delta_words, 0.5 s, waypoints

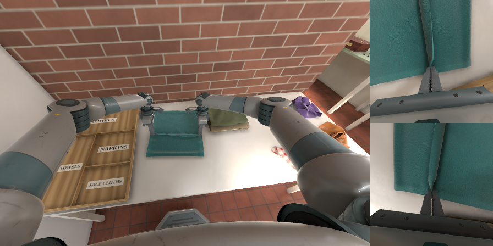R 101 743 509, -1 98 -21, 1 21 98, 4. L -218 738 514, 0 99 -16, 0 -16 -99, 3. Base. Head -7 51. Camera 1571, 0 78 63, 100 0 0

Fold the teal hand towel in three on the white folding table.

R right 1 down 5 tipaway 0 close 1 L left 1 down 4 tipaway 0 close 1 B500500500
